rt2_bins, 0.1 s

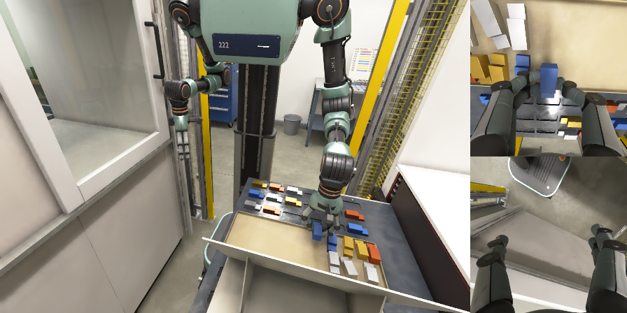R 207 -222 193, 0 0 -100, 85 52 0, 126, tips 0 -75 146, 12 74 147, -12 74 147. L 350 332 78, 0 0 -100, 4 -100 0, 20, tips 0 18 145, 12 -18 147, -12 -18 146. Base. Camera 888 231 620, -82 -27 -51, -33 94 2

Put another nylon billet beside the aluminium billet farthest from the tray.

0 128 128 128 128 128 128 0 128 128 128 128 128 128 128 128 128 115 127 129 128 128 106 245 128 129 128 128 128 128 128 127 128 128 128 128
